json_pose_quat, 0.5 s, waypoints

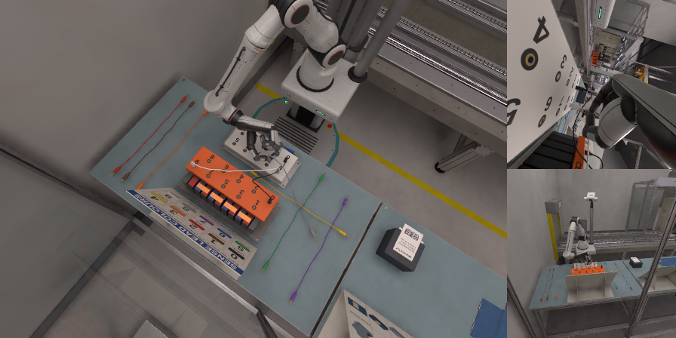R 535 46 112, 59 72 -36, -75 66 9, 0, tips 26 51 155, 26 78 157, 9 63 94, -14 59 84, -30 57 76. Base. Camera 942 165 1113, -32 -14 -94, -54 84 5
{"arm": {"position": [0.535, 0.046, 0.112], "rotation": [0.500, -0.316, 0.761, 0.267], "gripper": 0.000, "thumb": [0.026, 0.051, 0.155], "index": [0.026, 0.078, 0.157], "middle": [0.009, 0.063, 0.094], "ring": [-0.014, 0.059, 0.084], "little": [-0.030, 0.057, 0.076]}, "base": [0.000, 0.000, 0.000]}

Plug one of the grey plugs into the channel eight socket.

{"arm": {"position": [0.534, 0.041, 0.095], "rotation": [0.490, -0.352, 0.768, 0.213], "thumb": [0.026, 0.055, 0.153], "index": [0.026, 0.075, 0.156], "ring": [-0.014, 0.060, 0.083], "little": [-0.030, 0.058, 0.076]}}
